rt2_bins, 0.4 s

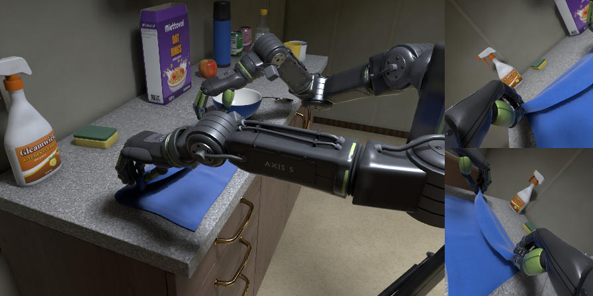R 442 -424 75, 23 -5 -97, 95 -19 24, 0, tips 16 44 121, 21 60 125, 4 58 124, -12 55 122, -27 57 109. L 640 -240 73, 22 -32 -92, -53 75 -39, 1, tips 16 -43 122, 21 -59 125, 4 -58 125, -12 -53 122, -27 -55 109. Camera 709 340 453, -32 -81 -49, -93 36 0

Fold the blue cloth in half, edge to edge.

0 109 145 124 132 150 133 255 128 128 128 128 128 128 128 128 128 128 128 128 128 128 128 112 142 126 157 147 133 255 128 128 128 128 128 128 128 128 128 128 128 128 128 128 128
